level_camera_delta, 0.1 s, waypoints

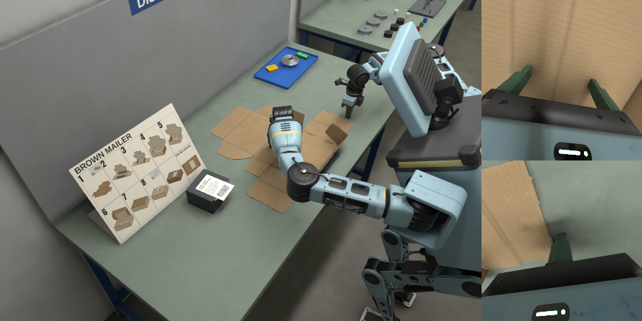R 458 1090 1330, -1 100 0, 58 0 82, 0. L 156 1086 1105, 10 99 14, 81 0 -58, 109. Base. Camera 1102, -1 72 70, 100 2 0

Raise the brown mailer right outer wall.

R493502489500500500501 L501514500499502500501 B501500500
